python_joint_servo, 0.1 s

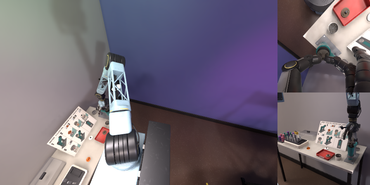R joints 70 70 28 99 -63 29 -38, 487 -484 192, 0 0 -100, 78 62 0, 6, tips 0 -18 158, 30 97 175, 0 11 161, -30 98 175. Torso joints 884. Camera -43 125 1235, 15 -67 -73, -98 -21 0
arm.servo_j([1.218, 1.214, 0.481, 1.719, -1.099, 0.508, -0.671])
arm.gripper.move(0.006)
arm.move_thumb(0.000, -0.018, 0.158)
arm.move_index(0.030, 0.097, 0.175)
arm.move_middle(0.000, 0.011, 0.161)
arm.move_ring(-0.030, 0.098, 0.175)
torso.move(0.884)

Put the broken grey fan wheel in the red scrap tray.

arm.servo_j([1.223, 1.204, 0.488, 1.725, -1.090, 0.516, -0.679])
arm.gripper.move(0.000)
arm.move_thumb(0.000, -0.003, 0.149)
arm.move_index(0.030, 0.095, 0.176)
arm.move_middle(0.000, -0.012, 0.145)
arm.move_ring(-0.030, 0.095, 0.176)
